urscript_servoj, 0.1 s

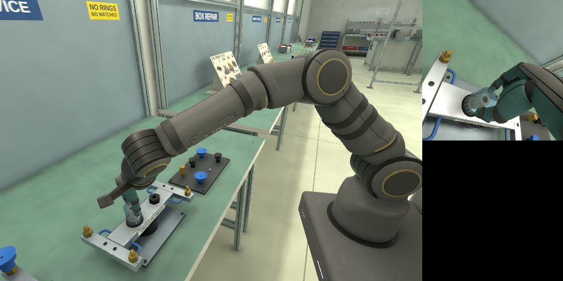R joints -1 39 23 79 123 -57 -92, 604 79 928, 0 0 -100, 75 -66 0, 20, tips 13 16 105, 14 59 105, 6 38 58. Torso joints 510. Base. Camera 374 425 1301, 12 -87 -48, -99 -13 0
servoj([-0.0188, 0.6727, 0.4035, 1.3861, 2.1413, -0.9976, -1.5982])
rq_move(192)
set_thumb([0.013, 0.016, 0.105])
set_index([0.014, 0.059, 0.105])
set_middle([0.006, 0.038, 0.058])
set_torso([0.510])
set_base([0.000, 0.000, 0.0000])

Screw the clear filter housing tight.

servoj([-0.0194, 0.6739, 0.4038, 1.3829, 2.1421, -0.9995, -1.5987])
rq_move(189)
set_thumb([0.016, 0.013, 0.105])
set_index([0.011, 0.063, 0.105])
set_base([0.000, 0.000, -0.0001])
